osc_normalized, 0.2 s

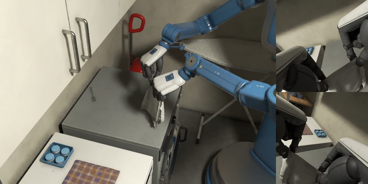R 655 -343 1068, 8 20 -98, 100 -5 7, 0, tips 18 54 177, 24 73 178, 9 64 89, -14 62 79, -31 60 72. L 680 -219 1066, 1 -20 -98, -95 31 -8, 0, tips 18 -53 177, 24 -73 178, 9 -64 89, -14 -61 79, -31 -60 71. Camera 1300 740 2044, -35 -68 -64, -89 46 0

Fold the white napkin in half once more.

[-0.091, 0.061, -0.004, -0.004, -0.042, -0.187, 1.00, 0.000, 0.000, 0.000, 0.000, 0.000, 0.000, 0.000, 0.000, 0.000, 0.000, 0.000, 0.000, 0.000, 0.000, 0.000, -0.007, 0.041, -0.006, -0.009, -0.046, -0.178, 0.99, 0.000, 0.000, 0.000, 0.000, 0.000, 0.000, 0.000, 0.000, 0.000, 0.000, 0.000, 0.000, 0.000, 0.000, 0.000]
